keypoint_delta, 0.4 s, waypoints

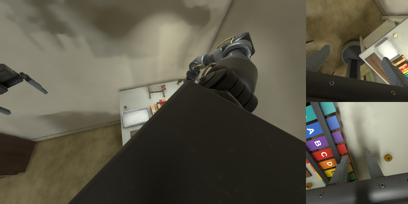R 292 719 572, 0 100 0, -17 0 99, 36. L -473 315 209, 0 100 0, 66 0 75, 110. Base. Head -49 57. Camera 818, 0 84 54, 100 0 0

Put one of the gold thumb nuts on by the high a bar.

R540502567498501500500500500 L500501500 B500500500 E501500
